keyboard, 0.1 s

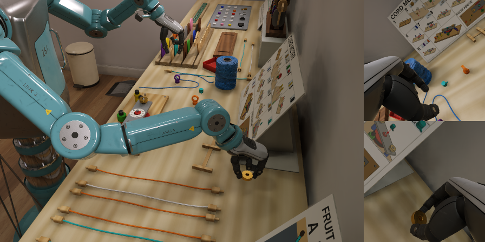R 165 580 554, 0 100 0, 100 0 -1, 12, tips 15 27 124, 16 65 125, 6 44 63. L -38 469 1100, 0 100 0, -99 0 12, 17, tips 15 -25 124, 15 -69 126, 7 -44 74. Base. Camera 643, -1 59 81, 100 1 0

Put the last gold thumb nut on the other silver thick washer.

R> a14 r6 w7 q1 x12 L> x1
